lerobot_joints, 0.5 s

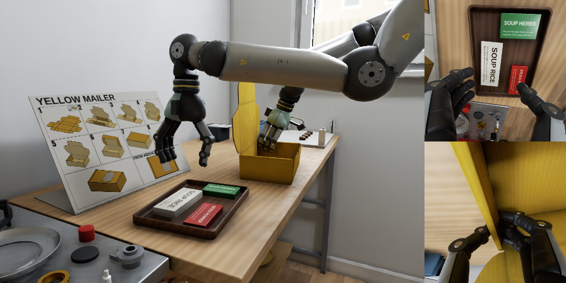R joints 67 20 -96 73 -52 -30 36, 630 -81 901, 35 5 -94, -13 99 0, 3, tips 0 -10 145, 23 18 143, 0 11 149, -23 18 143. L joints 29 9 18 73 -15 -102 5, 610 417 966, 2 5 -100, -98 -19 -3, 73, tips 0 46 145, 23 -44 147, 0 -44 147, -23 -44 146. Torso joints 917. Base. Camera 173 924 1138, 57 -80 -20, -82 -58 -1
{"right_j1.pos": 66.5, "right_j2.pos": 20.2, "right_j3.pos": -96.0, "right_j4.pos": 72.7, "right_j5.pos": -52.0, "right_j6.pos": -30.0, "right_j7.pos": 36.4, "right_grip.pos": 3, "right_thumb_x.pos": 0.0, "right_thumb_y.pos": -10.3, "right_thumb_z.pos": 145.0, "right_index_x.pos": 23.0, "right_index_y.pos": 17.7, "right_index_z.pos": 143.5, "right_middle_x.pos": 0.0, "right_middle_y.pos": 10.6, "right_middle_z.pos": 149.2, "right_ring_x.pos": -23.0, "right_ring_y.pos": 17.7, "right_ring_z.pos": 143.0, "left_j1.pos": 29.3, "left_j2.pos": 9.4, "left_j3.pos": 18.0, "left_j4.pos": 72.8, "left_j5.pos": -15.0, "left_j6.pos": -101.7, "left_j7.pos": 5.5, "left_grip.pos": 58, "left_thumb_x.pos": 0.0, "left_thumb_y.pos": 46.4, "left_thumb_z.pos": 144.9, "left_index_x.pos": 23.0, "left_index_y.pos": -44.2, "left_index_z.pos": 146.7, "left_middle_x.pos": 0.0, "left_middle_y.pos": -44.0, "left_middle_z.pos": 147.0, "left_ring_x.pos": -23.0, "left_ring_y.pos": -44.1, "left_ring_z.pos": 146.4, "t1.pos": 917.1, "forward.pos": 0.0, "left.pos": 0.0, "turn_left.pos": 0.0}

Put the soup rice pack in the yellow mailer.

{"right_j1.pos": 65.8, "right_j2.pos": 19.2, "right_j3.pos": -94.7, "right_j4.pos": 71.9, "right_j5.pos": -53.9, "right_j6.pos": -32.4, "right_j7.pos": 41.1, "right_grip.pos": 0, "right_thumb_x.pos": 0.0, "right_thumb_y.pos": 14.7, "right_thumb_z.pos": 131.0, "right_index_x.pos": 23.0, "right_index_y.pos": 18.4, "right_index_z.pos": 143.2, "right_middle_x.pos": 0.0, "right_middle_y.pos": -24.4, "right_middle_z.pos": 130.2, "right_ring_x.pos": -23.0, "right_ring_y.pos": 17.8, "right_ring_z.pos": 142.9, "left_j1.pos": 33.2, "left_j2.pos": 10.3, "left_j3.pos": 14.9, "left_j4.pos": 55.5, "left_j5.pos": -13.3, "left_j6.pos": -90.1, "left_j7.pos": 5.9, "left_grip.pos": 50, "left_thumb_x.pos": 0.0, "left_thumb_y.pos": 39.6, "left_thumb_z.pos": 144.9, "left_index_x.pos": 23.0, "left_index_y.pos": -41.1, "left_index_z.pos": 146.7, "left_middle_x.pos": 0.0, "left_middle_y.pos": -41.0, "left_middle_z.pos": 147.0, "left_ring_x.pos": -23.0, "left_ring_y.pos": -38.7, "left_ring_z.pos": 146.4, "t1.pos": 917.1, "forward.pos": 0.0, "left.pos": 0.0, "turn_left.pos": 0.0}
